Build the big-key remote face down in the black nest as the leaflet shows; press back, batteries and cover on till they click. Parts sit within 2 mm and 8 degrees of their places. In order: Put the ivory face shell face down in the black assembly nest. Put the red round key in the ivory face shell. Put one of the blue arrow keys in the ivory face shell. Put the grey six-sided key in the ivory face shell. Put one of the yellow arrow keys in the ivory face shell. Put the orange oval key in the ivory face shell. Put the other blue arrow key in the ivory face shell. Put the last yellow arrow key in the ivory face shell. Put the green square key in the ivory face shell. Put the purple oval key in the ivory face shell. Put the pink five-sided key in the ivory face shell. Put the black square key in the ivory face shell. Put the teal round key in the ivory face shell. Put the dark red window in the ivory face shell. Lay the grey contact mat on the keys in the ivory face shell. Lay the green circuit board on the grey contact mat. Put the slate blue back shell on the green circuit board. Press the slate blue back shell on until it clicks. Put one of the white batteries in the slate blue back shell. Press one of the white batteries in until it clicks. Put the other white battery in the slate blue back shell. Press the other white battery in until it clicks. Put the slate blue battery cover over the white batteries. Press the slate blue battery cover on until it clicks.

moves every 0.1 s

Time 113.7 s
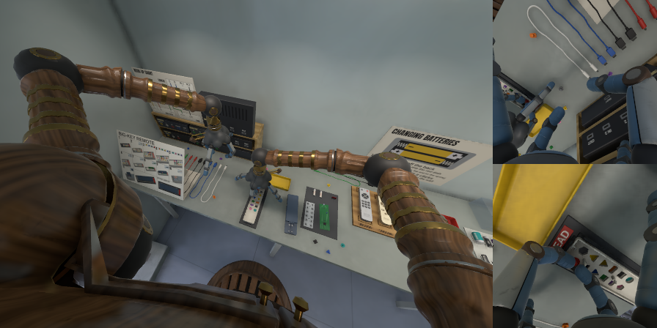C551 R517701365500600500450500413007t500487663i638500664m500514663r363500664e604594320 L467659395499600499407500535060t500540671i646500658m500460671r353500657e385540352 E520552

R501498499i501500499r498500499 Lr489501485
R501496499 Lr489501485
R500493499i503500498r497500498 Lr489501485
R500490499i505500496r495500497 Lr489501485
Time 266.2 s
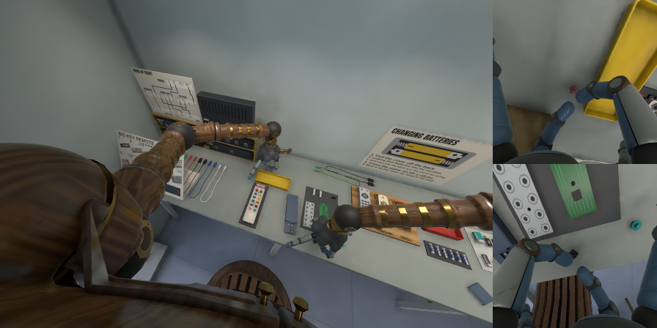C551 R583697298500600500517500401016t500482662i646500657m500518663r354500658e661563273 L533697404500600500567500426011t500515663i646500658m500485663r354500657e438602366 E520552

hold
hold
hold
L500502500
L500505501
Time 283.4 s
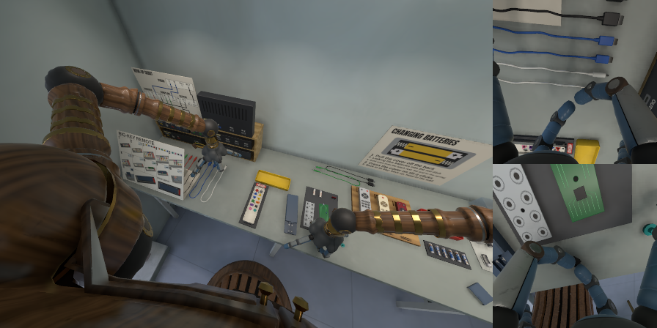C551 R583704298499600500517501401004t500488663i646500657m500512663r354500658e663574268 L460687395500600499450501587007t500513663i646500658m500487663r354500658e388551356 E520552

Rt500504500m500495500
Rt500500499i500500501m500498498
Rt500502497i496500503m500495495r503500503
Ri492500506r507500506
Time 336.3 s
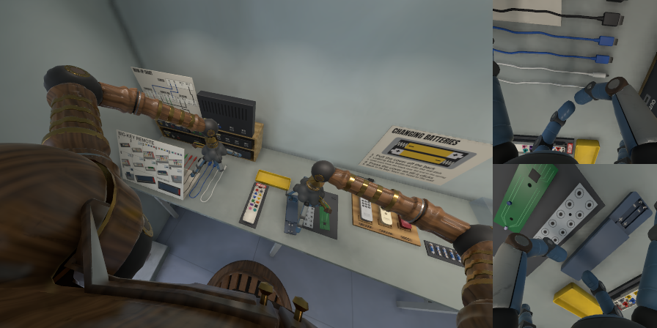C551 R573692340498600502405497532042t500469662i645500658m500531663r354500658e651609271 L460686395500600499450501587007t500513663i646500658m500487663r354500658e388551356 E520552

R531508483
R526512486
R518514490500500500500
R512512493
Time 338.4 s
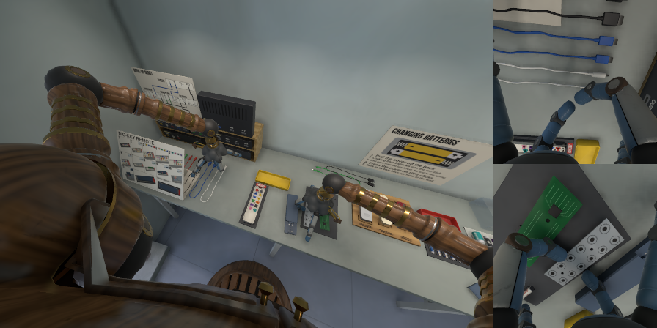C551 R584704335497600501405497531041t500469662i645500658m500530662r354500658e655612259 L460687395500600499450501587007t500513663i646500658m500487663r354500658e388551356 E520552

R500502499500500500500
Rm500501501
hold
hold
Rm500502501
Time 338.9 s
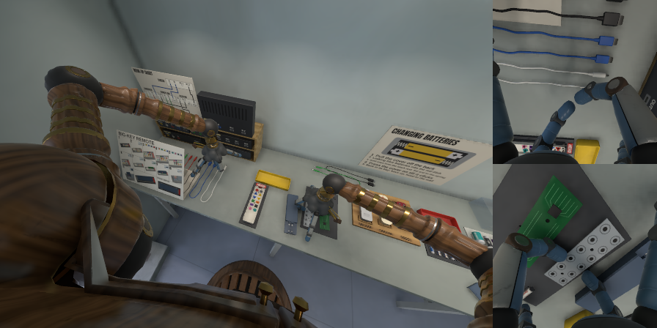C551 R584704335496600501405496531041t500469662i645500658m500530662r354500658e655612258 L460687395500600499450501587007t500513663i646500658m500487663r354500658e388551356 E520552

R501502499t500503501m500498501
Rt500505500m500496500
Rt500505500
Rt500501499m500499499
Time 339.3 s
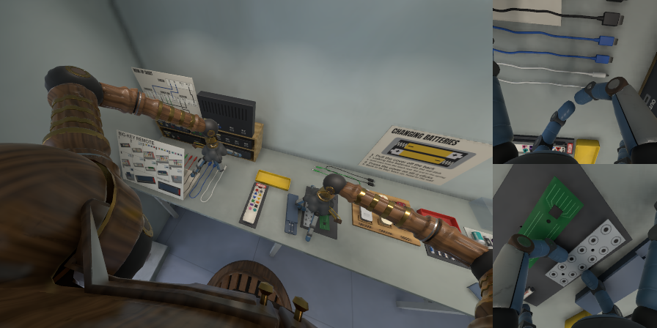C551 R584704335496600501405496531038t500472663i645500658m500529664r354500658e656612258 L460687395500600499450501587007t500513663i646500658m500487663r354500658e388551356 E520552

Ri496500504m500497497r503500502
Ri493500506r505500504
R499501499t500502499i493500506m500497498r506500505
Rr508500506
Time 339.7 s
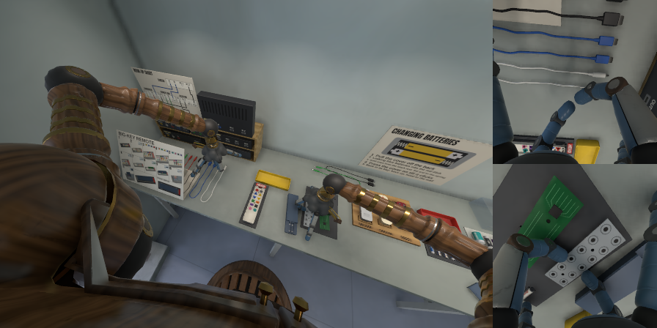C551 R584704335496600501405496531038t500471663i640500663m500529662r358500661e656612258 L460687395500600499450501587007t500513663i646500658m500487663r354500658e388551356 E520552

Ri496500503r508500506
hold
Rr505500503
Ri497500502
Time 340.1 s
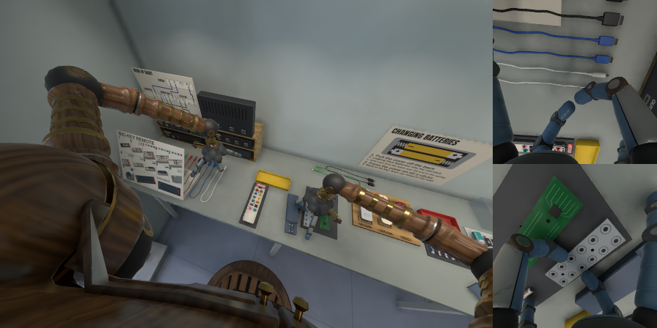C551 R584704335496600501405496531038t500471663i636500666m500529662r367500667e655612258 L460687395500600499450501587007t500513663i646500658m500487663r354500658e388551356 E520552

hold
hold
Ri497500502m500498500
R500499499
R500497499
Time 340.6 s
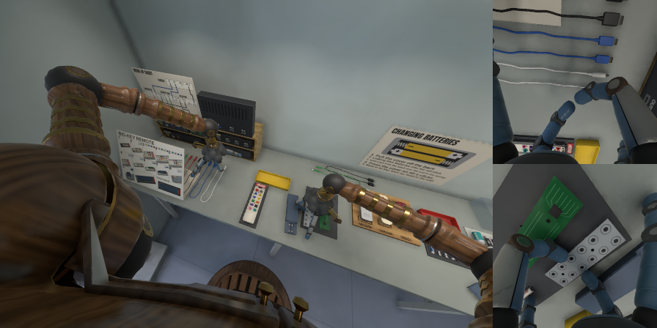C551 R584704335496600501405496531038t500472663i633500668m500529663r368500668e655612258 L460687395500600499450501587007t500513663i646500658m500487663r354500658e388551356 E520552

R500494499
R500491499m500496498
R500490498
R500490498
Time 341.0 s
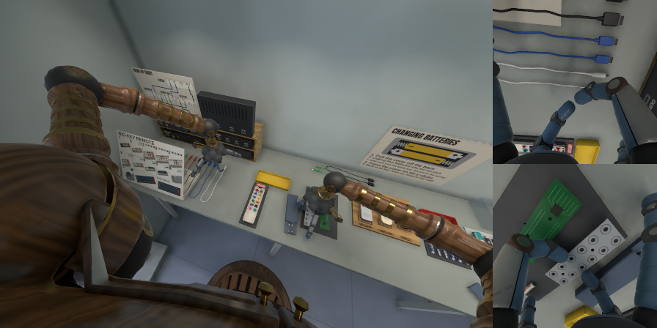C551 R584700334497600501405497531038t500472663i632500668m500529663r368500668e656611259 L460686395500600499450501587007t500513663i646500658m500487663r354500658e388551356 E520552

R500491499
R500491500
R500491499e502493505
R500491499e502494504
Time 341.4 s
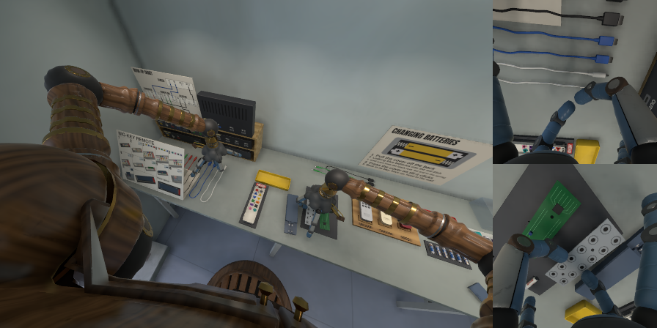C551 R584696334497600501405497531038t500472663i632500668m500529663r368500668e657608259 L460686395500600499450501587007t500513663i646500658m500487663r354500658e388551356 E520552

R500493499
R500495499
hold
hold
hold
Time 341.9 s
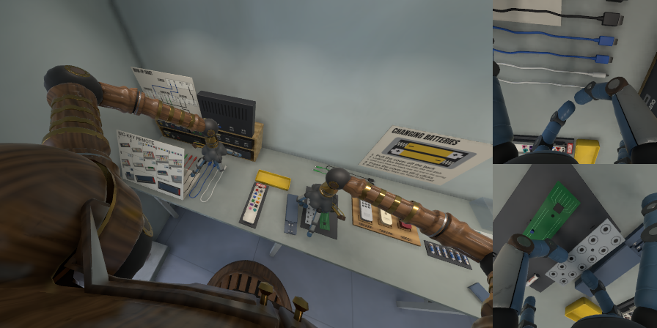C551 R584694335497600501405497531038t500472663i632500668m500529663r368500668e657607260 L460686395500600499450501587007t500513663i646500658m500487663r354500658e388551356 E520552

R493499501
R485498503
R477496505
R471496507
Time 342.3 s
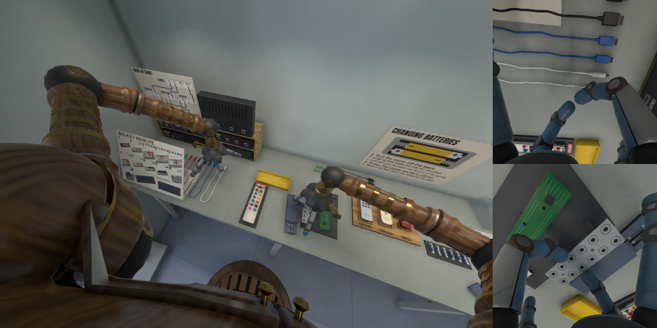C551 R578694336497600501405497531038t500472663i632500668m500529663r368500668e655608264 L460686395500600499450501587007t500513663i646500658m500487663r354500658e388551356 E520552

R466497508
R463498508
R462499509e478506531
R462500509500501500500e476505531
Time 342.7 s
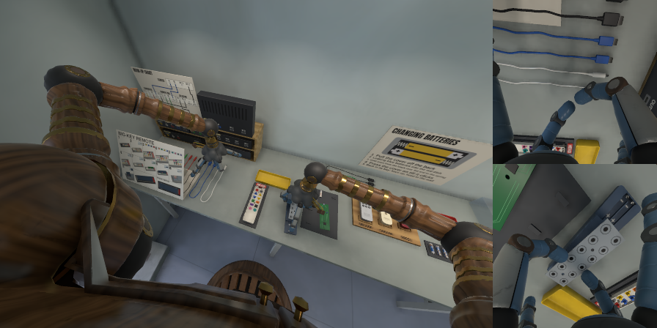C551 R562693340497600501405497531038t500472663i632500668m500529663r368500668e646612276 L460686395500600499450501587007t500513663i646500658m500487663r354500658e388551356 E520552

R463500508
R463499508
R463499509501501500500
R463500509
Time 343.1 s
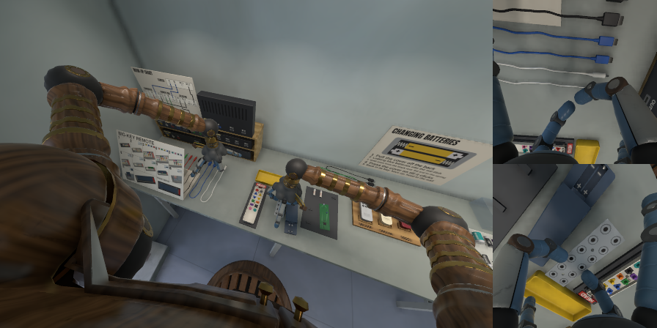C552 R546693345498600500406498533038t500472663i632500668m500529663r368500668e635615288 L460686395500600499450501587007t500513663i646500658m500487663r354500658e388551356 E520552

R463500510
R464500510500500499500e469501526
R464500510500501499500e469500525
R466501510e471501522
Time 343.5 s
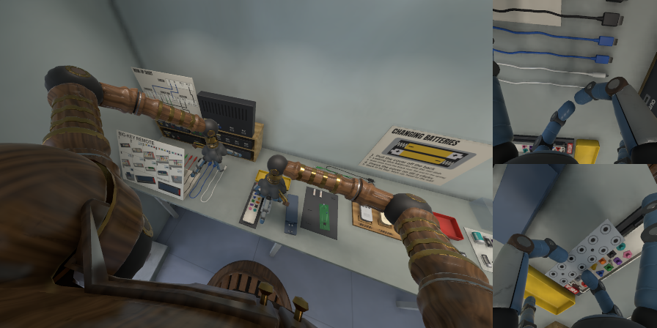C552 R530694349499600500406499534038t500472663i632500668m500529663r368500668e621616299 L460687395500600499450501587007t500513663i646500658m500487663r354500658e389551356 E520552

R470502509
R475504508
R482506506
R488506503
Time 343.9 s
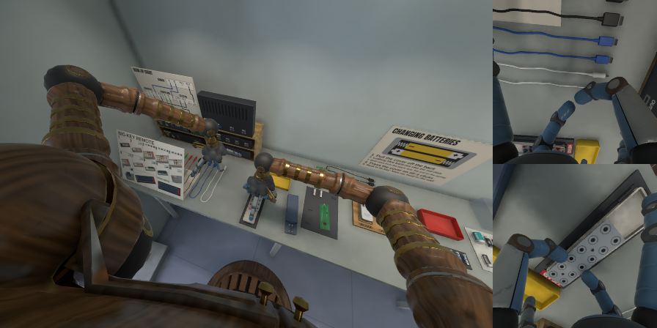C552 R518696353499600499406499534038t500472663i632500668m500529663r368500668e611617305 L460686395500600499450501587007t500513663i646500658m500487663r354500658e389551356 E520552

R494503501
hold
hold
hold
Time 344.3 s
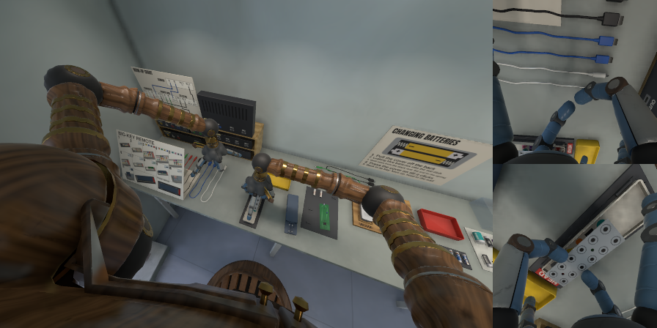C552 R517697354499600500406499534038t500472663i632500668m500529663r368500668e610618306 L460686395500600499450501587007t500513663i646500658m500487663r354500658e389551356 E520552

R500500499
R500501499500501500500
R500502498
hold
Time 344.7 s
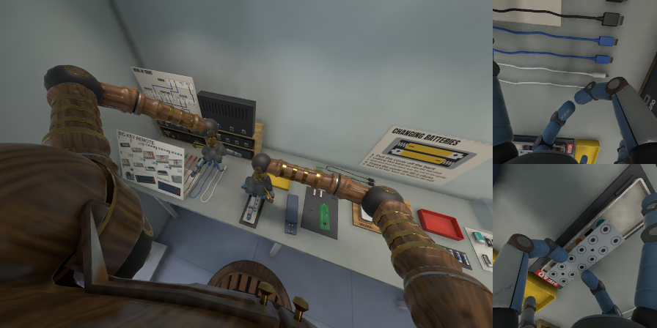C552 R516697354499600500406499535038t500472663i632500668m500529663r368500668e609618306 L460686395500600499450501587007t500513663i646500658m500487663r354500658e389551356 E520552

R501501499
R501501499
R501502499
hold
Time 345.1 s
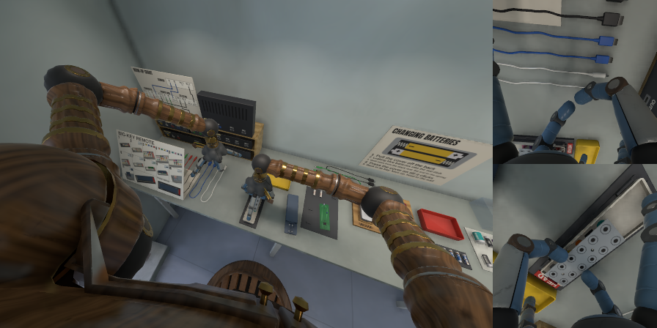C552 R516698354499600500406499535038t500472663i632500668m500529663r368500668e609619306 L460686395500600499450501587007t500513663i646500658m500487663r354500658e389551356 E520552

hold
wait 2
R500500499
R500501499
R501501498
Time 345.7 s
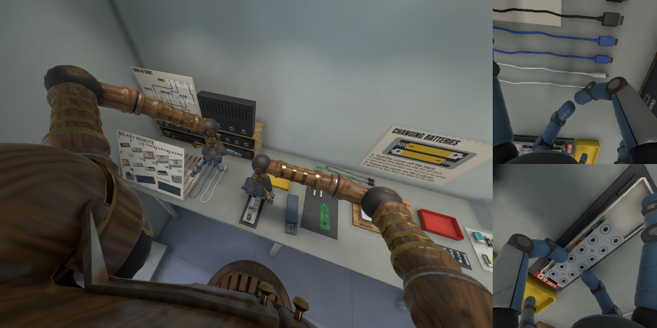C552 R516699354499600500406499535038t500472663i632500668m500529663r368500668e609619305 L460686395500600499450501587007t500513663i646500658m500487663r354500658e389551356 E520552

R501501498
R500501499
R500501499
hold
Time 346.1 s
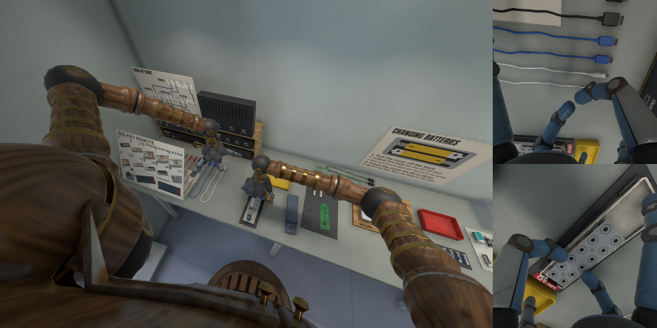C552 R516700354499600500406499535038t500472663i632500668m500529663r368500668e609619305 L460686395500600499450501587007t500513663i646500658m500487663r354500658e389551356 E520552

R501500499
hold
Rm500496497
Rt500502499m500497499
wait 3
Rt500501499m500499499
Rt500500499m500500499
Rt500499500m500501500
Rt500498500m500502500
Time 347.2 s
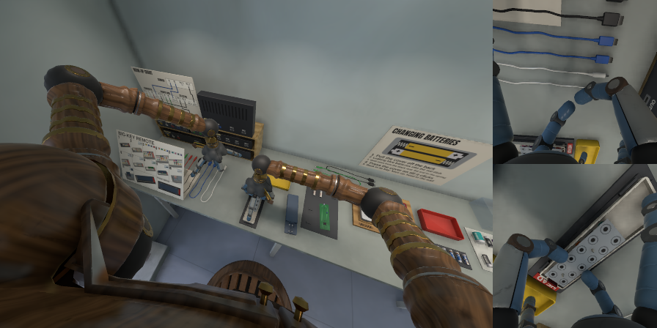C552 R517700354499600500406499535038t500471662i632500668m500529662r368500668e609619305 L460686395500600499450501587007t500513663i646500658m500487663r354500658e389551356 E520552

Rt500497500m500503500
hold
Rt500498500i506500496m500501500r494500496
Ri510500493r491500494
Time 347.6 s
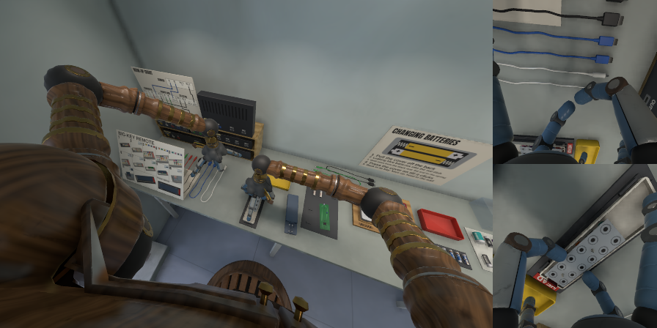C552 R517700354499600500406499535043t500469662i635500667m500531662r366500666e609619305 L460686395500600499450501587007t500513663i646500658m500487663r354500658e389551356 E520552

Ri511500492m500501501r490500493
Ri508500493r491500493
hold
R500497498i504500496
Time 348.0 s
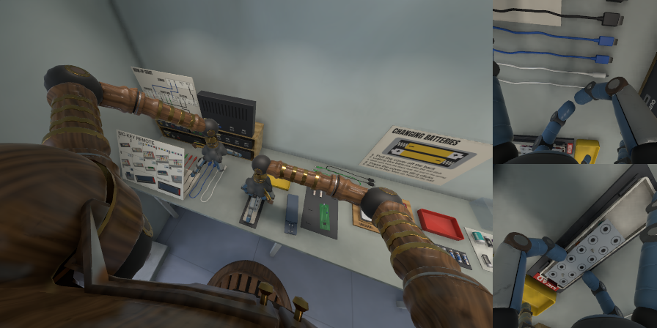C552 R517700354499600500406499535044t500468662i641500662m500532663r356500659e609619305 L460686395500600499450501587007t500513663i646500658m500487663r354500658e389551356 E520552

R500494498r498500498
R501491499i505500496
R501488499
R500486499i504500496e501492504
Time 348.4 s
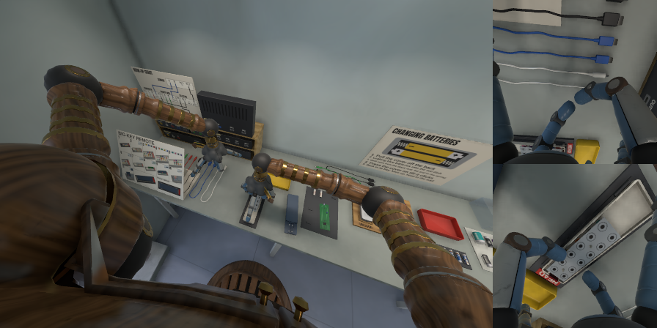C552 R516696354499600500406499535044t500468662i645500658m500532663r354500657e610618306 L460686395500600499450501587007t500513663i646500658m500487663r354500658e389551356 E520552

R500488499i501500499e501492504
hold
hold
hold
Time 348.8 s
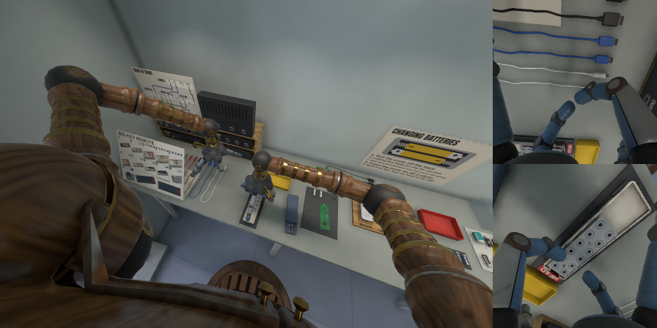C552 R516694354499600500406499535044t500468662i646500658m500532663r354500657e610616306 L460687395500600499450501587007t500513663i646500658m500487663r354500658e389551356 E520552

R508496496
R517493494
R527491492
R533491489
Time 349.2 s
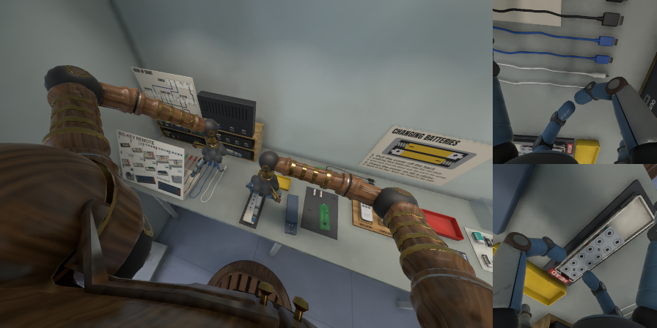C552 R525691351499600500406499535044t500468662i646500658m500532663r354500657e616616303 L460687395500600499450501587007t500513663i646500658m500487663r354500658e389551356 E520552

R539493488500499499500i499500501m500496498r501500501e530494483
R542497488499499498500i500500499m500499500r499500500e530492482
R544499488499499498500i499500501m500497498r501500501e529492481
R544500488499499497500i501500499m500501501r499500500
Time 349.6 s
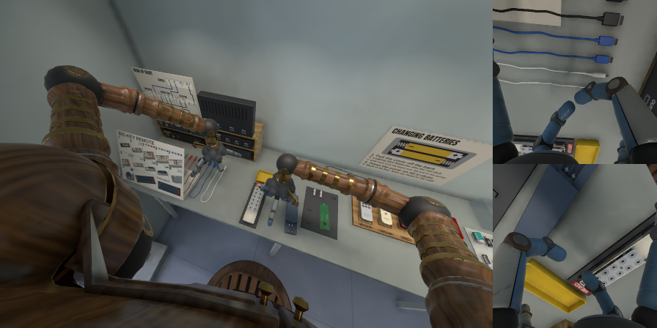C552 R543690347501600500406501533042t500468662i645500658m500530662r354500658e630613294 L460686395500600499450501587007t500513663i646500658m500487663r354500658e388551356 E520552

R544500488498498497500
R544500488498498497500m500502501
R545501488499499497500e524489479
R544501488499499497500
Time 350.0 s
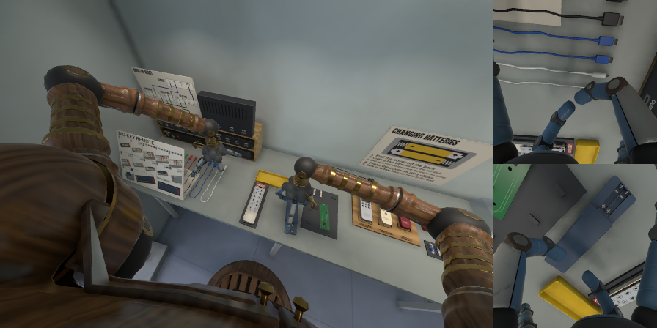C552 R563690342505600499405505531044t500468662i646500658m500532663r355500659e642610284 L460686395500600499450501587007t500513663i646500658m500487663r354500658e388551356 E520552

R544501488499499497500
R544501489499498497500
R543501489498498496500
R542501490498499496500e517487482
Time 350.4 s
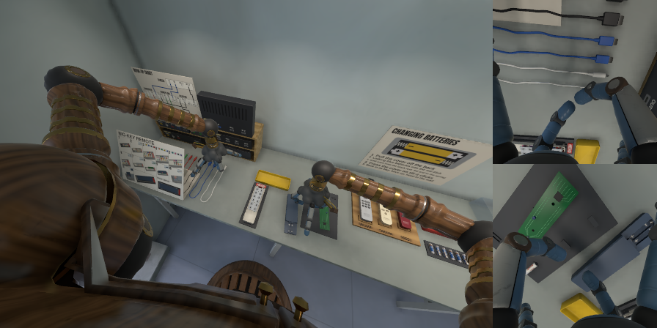C551 R582691337509600497405510528044t500468662i646500658m500532663r355500659e652605273 L460686395500600499450501587007t500513663i646500658m500487663r354500658e388551356 E520552

R540502490499499497500e516487481
R539503489499499497500e515489480
R534509490e512495481
R529515492
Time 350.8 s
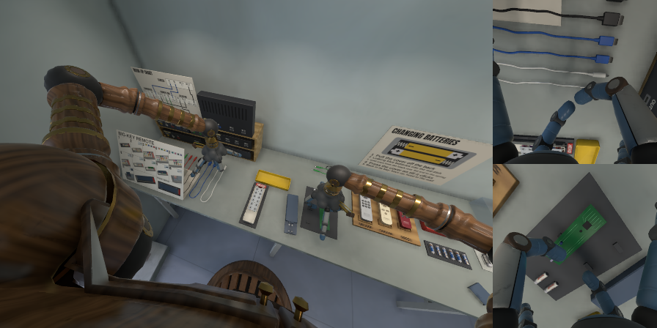C551 R598694333512599496405513527044t500468662i646500658m500532663r355500659e659601263 L460686395500600499450501587007t500513663i646500658m500487663r354500658e388551356 E520552

R521514495
R513511496
R507506497
hold
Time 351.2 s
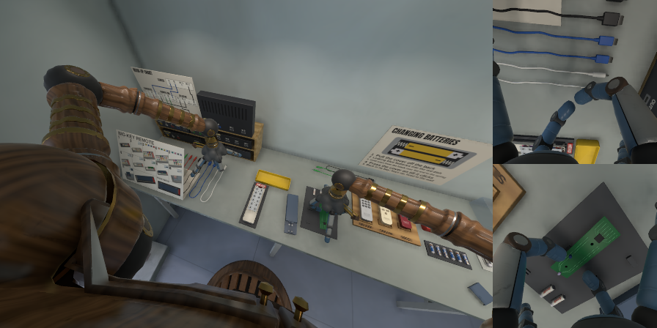C551 R603698332512599496405513527044t500468662i646500658m500532663r355500659e660602259 L460686395500600499450501587007t500513663i646500658m500487663r354500658e388551356 E520552

hold
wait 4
R499499500
hold
hold
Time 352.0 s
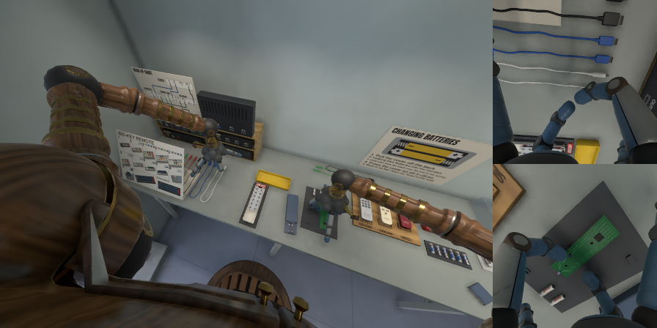C551 R602698333513599496405513527044t500468662i646500658m500532663r355500659e660602259 L460686395500600499450501587007t500513663i646500658m500487663r354500658e388551356 E520552

hold
R500501498t500499500m500499499r499500499
R500502498t500501499i497500502m500495497r501500500
R500503498501499501500t500499500i500499500m500499499r499500499
R500504498t500502499i498500502m500496498r499500499
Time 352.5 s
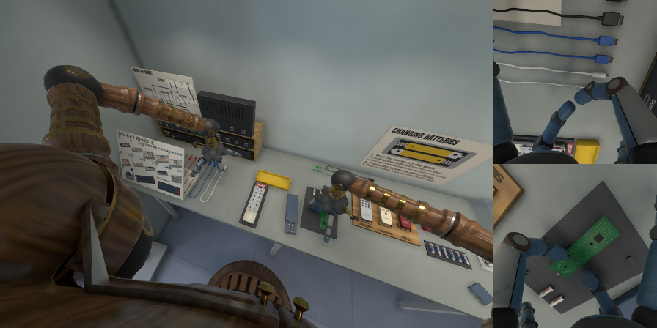C551 R602699332512599497404513527041t500468662i644500659m500529661r358500661e660602258 L460686395500600499450501587007t500513663i646500658m500487663r354500658e388551356 E520552

R501505498t500504498i494500505m500494497r501500501
R501506499t500505497m500492496r506500505
R500506499t500505498i492500506r509500507
R499506498t500497503i506500495m500507504r495500495
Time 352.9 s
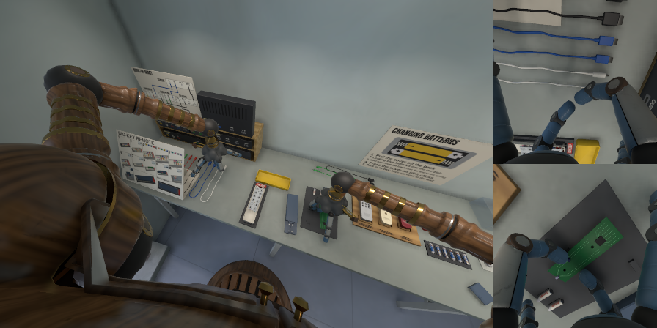C551 R603702332512599497404512526030t500473659i638500664m500523658r363500665e660603258 L460686395500600499450501587007t500513663i646500658m500487663r354500658e388551356 E520552

R499505498r494500495
R500504499t500496503r491500493
R500503500r495500495
R500502499r498500498
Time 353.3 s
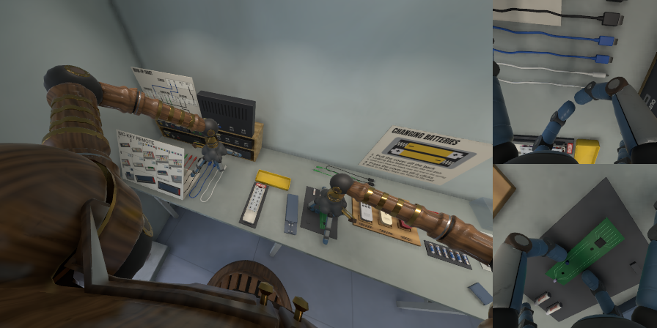C551 R602704332512599497404512526041t500469663i646500658m501530662r356500660e659605258 L460686395500600499450501587007t500513663i646500658m500487663r354500658e388551356 E520552

Rr497500497
R501501499
hold
Rm499502502
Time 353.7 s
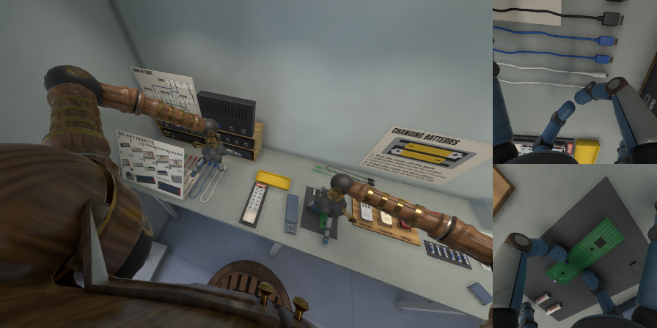C551 R602704332511599497404511526041t500469663i646500658m501530662r357500660e659605258 L460686395500600499450501587007t500513663i646500658m500487663r354500658e388551356 E520552

Rm499503502r496500496
R500501498
R500502497
R500502496499501499500r497500497
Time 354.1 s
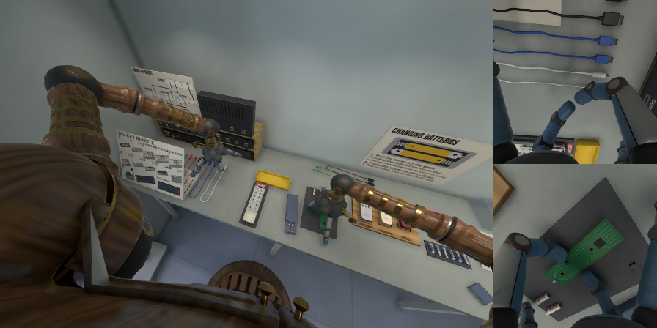C551 R602704332511599497404511526041t500469663i646500658m499530662r357500660e659605257 L460686395500600499450501587007t500513663i646500658m500487663r354500658e388551356 E520552

R500502496
Rm501504502
Rr497500497
Rt500503500m502500502
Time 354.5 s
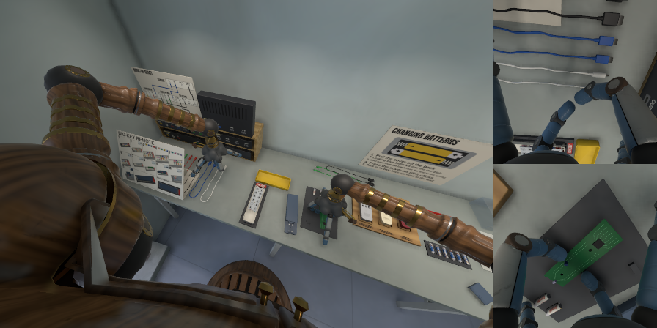C551 R602704331511599497404511527042t500469663i646500658m498530662r358500661e659605257 L460686395500600499450501587007t500513663i646500658m500487663r354500658e388551356 E520552

Rt500506500m502496501
Rr496500496
Rt500501499m502499499
Rt500501498i496500503m501498498r498500498
